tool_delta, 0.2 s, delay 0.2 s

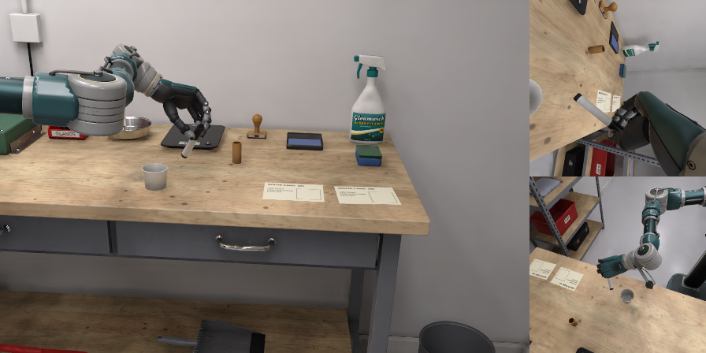R -148 409 1276, 50 75 -44, 68 -2 73, 12, tips 16 32 124, 21 60 125, 4 58 125, -13 56 122, -28 56 109. Camera 567, 1 37 93, 100 -3 0

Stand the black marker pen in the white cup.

R525471470491471475488t500521493i500486495m500495498r501497499l500500500
